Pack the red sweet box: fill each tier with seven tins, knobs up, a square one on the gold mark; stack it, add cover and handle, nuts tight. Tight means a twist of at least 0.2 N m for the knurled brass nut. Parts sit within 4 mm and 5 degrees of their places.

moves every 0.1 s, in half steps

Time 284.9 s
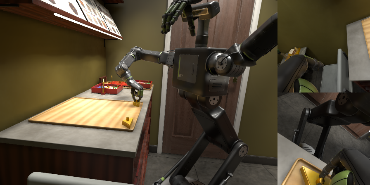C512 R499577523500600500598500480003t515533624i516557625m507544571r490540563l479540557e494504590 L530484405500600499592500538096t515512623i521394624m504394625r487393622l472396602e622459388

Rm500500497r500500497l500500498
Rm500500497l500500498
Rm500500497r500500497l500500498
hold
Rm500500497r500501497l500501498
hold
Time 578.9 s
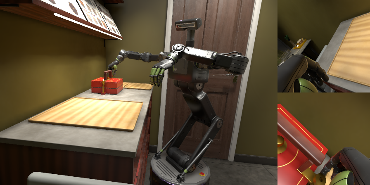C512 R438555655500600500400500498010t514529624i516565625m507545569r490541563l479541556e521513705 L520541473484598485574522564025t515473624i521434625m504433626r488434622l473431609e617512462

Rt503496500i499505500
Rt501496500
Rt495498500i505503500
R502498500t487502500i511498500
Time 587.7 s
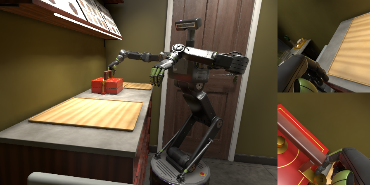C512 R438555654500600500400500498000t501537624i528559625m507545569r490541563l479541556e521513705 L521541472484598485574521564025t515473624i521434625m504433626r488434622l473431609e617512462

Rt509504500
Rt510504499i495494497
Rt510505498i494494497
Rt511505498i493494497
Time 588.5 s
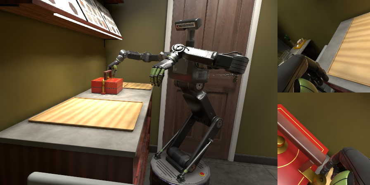C512 R438555654500600500400500498010t514529624i516565625m507545569r490541563l479541556e521513705 L521541472484598485574521564025t515473624i521434625m504433626r488434622l473431609e617512462

Rt504499500i498502500
Rt502496500i498505500
Rt501496500i499505500
R502498500t495498500i505503500
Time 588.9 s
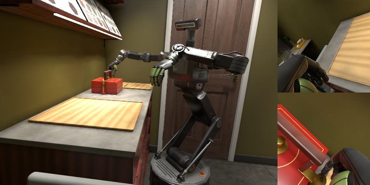C512 R438555654500600500400500498016t516526624i515569625m507545569r490541563l479541556e521513705 L521541472484598485574522564025t515473624i521434625m504433626r488434622l473431609e617512462

Rt488502500i512498500
Rt483506500i515494500
Rt487508500i512492500
Rt495509499i504492499
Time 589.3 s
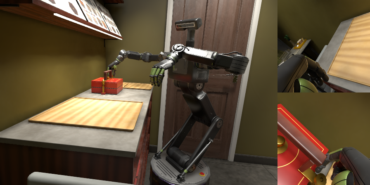C512 R438555654500600500400500498008t499531625i531563625m507545569r490541563l479541556e521513705 L521541472484598485574521564025t515473624i521434625m504433626r488434622l473431609e617512462

Rt504510499i497491498
Rt508511499i494489498
Rt509506500i495492498
Ri495493498
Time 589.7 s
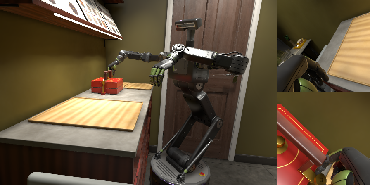C512 R438555654500600500400500498001t502536624i528560625m507545569r490541563l479541556e521513705 L521541472484598485574521564025t515473624i521434625m504433626r488434622l473431609e617512462

Rt509505499i495494497
Rt510505498i494494497
Rt511505498i493494497
Rt512506498i493494497
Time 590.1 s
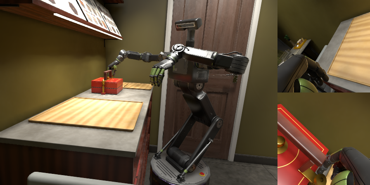C512 R438555654500600500400500498007t505532624i523563625m507545569r490541563l479541556e521513705 L521541472484598485574521564025t515473624i521434625m504433626r488434622l473431609e617512462

Rt512507498i493493497
Rt511509497
Rt509510497i497491498
Rt505500500i498500500
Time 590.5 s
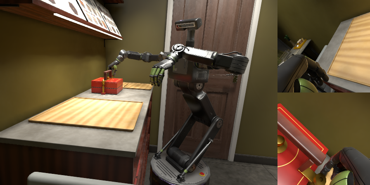C512 R438555655500600500400500498010t514530624i515565625m507545569r490541563l479541556e521513705 L521541473484598485574522564025t515473624i521434625m504433626r488434622l473431609e617512462

Rt503497500i499503500
Rt502496500i499505500
Rt498497500i502503500
Rt491500500i509500500
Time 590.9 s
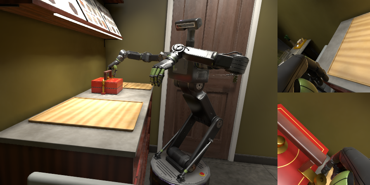C512 R438555654500600500400500498016t514526624i516570625m507545569r490541563l479541556e521513705 L521541472484598485574521564025t515473624i521434625m504433626r488434622l473431609e617512463

Rt485504500i515495500
Rt485508500i515493500
Rt492509500i508492500
Rt501510499i500491499
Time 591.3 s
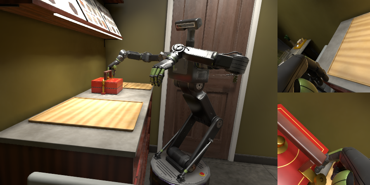C512 R438555654500600500400500498005t499533625i532562625m507545569r490541563l479541556e521513705 L521541472484598485574521564025t515473624i521434625m504433626r488434622l473431609e617512462

Rt507511499i494490498
Rt508509498i493490497
Rt509505500i495493498
Ri495493497
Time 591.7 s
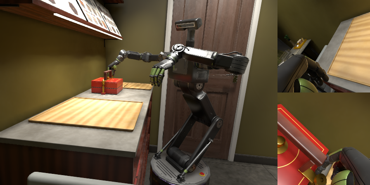C512 R438555654500600500400500498002t501535624i528560626m507545569r490541563l479541556e521513705 L521541472484598485574521564025t515473624i521434625m504433626r488434622l473431609e617512462

Rt510505499i494494497
Rt511505498i493494497
Rt511506497i493493497
Rt511507497i494492497
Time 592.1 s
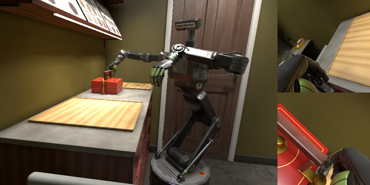C512 R438555654500600500400500498008t509531624i522564626m507545569r490541563l479541556e521513705 L521541472484598485574521564025t515473624i521434625m504433626r488434622l473431609e617512462

Rt510508497i494491497
Rt509509497
hold
Rt502498500i498503500
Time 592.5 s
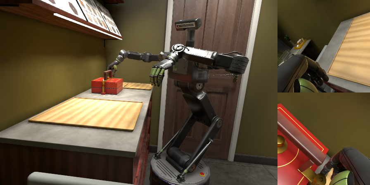C512 R438555654500600500400500498010t516530624i515565625m507545569r490541563l479541556e521513705 L521541473484598485574521564025t515473624i521434625m504433626r488434622l473431609e617512462

Rt501495500i499505500
Rt499496500i500505500
Rt493498500i506502500
Rt486503500i512498500
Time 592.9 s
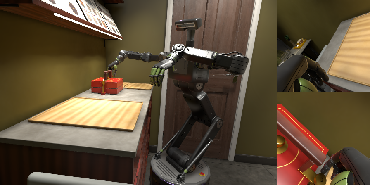C512 R438555654500600500400500498017t514526624i516570625m507545569r490541563l479541556e521513705 L521541472484598485574522564025t515473624i521434625m504433626r488434622l473431609e617512462

Rt484507500i515493500
Rt489508500i511492500
Rt497509499i503491499
Rt505510499i496490498
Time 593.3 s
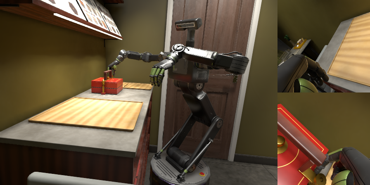C512 R438555654500600500400500498005t499533624i531561625m507545569r490541563l479541556e521513705 L521541472484598485574521564025t515473624i521434625m504433626r488434622l473431609e617512462

Rt509510499i494490497
Rt508505500i495493498
Rt508504500
Rt509504499i495494498
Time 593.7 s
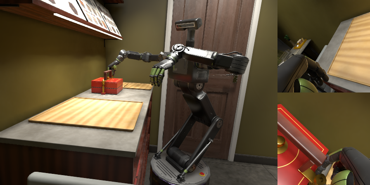C512 R438555654500600500400500498002t502536624i528560625m507545569r490541563l479541556e521513705 L521541472484598485574521564025t515473624i521434625m504433626r488434622l473431609e617512462

Rt510504499i494494498
Rt511505498i493494497
Rt512506498i493494497
Rt511508497i493493497
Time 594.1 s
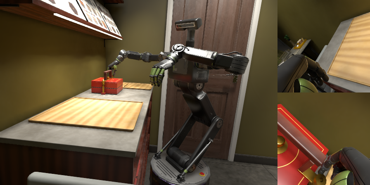C512 R438555654500600500400500498008t509531624i520564625m507545569r490541563l479541556e521513705 L521541472484598485574521564025t515473624i521434625m504433626r488434622l473431609e617512462

Rt511509497
hold
Rt504499500i498501500
Rt502496500i498504500
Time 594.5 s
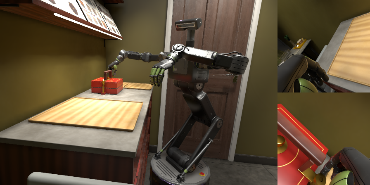C512 R438555654500600500400500498012t515528624i515566625m507545569r490541563l479541556e521513705 L521541472484598485574522564025t515473624i521434625m504433626r488434622l473431609e617512462

Rt501496500i498505500
Rt496497500i503503500
Rt489501500i510500500
Rt484506500i515495500
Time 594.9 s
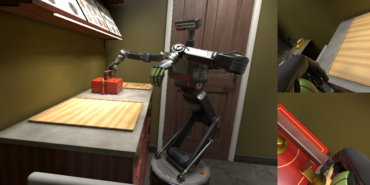C512 R438555654500600500400500498016t509526624i521569625m507545569r490541563l479541556e521513705 L521541472484598485574521564025t515473624i521434625m504433626r488434622l473431609e617512462

Rt486508500i514493500
Rt494509499i507492499
Rt503510499i499490498
Rt508511499i494489498
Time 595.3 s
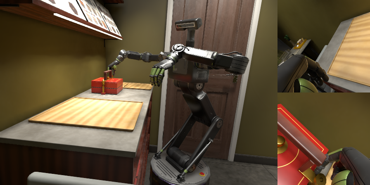C512 R438555654500600500400500498001t501536624i530559625m507545569r490541563l479541556e521513705 L521541472484598485574521564025t515473624i521434625m504433626r488434622l473431609e617512462

Rt509506500
Ri495493498
Rt509505499i495494497
Rt510505499i494494497
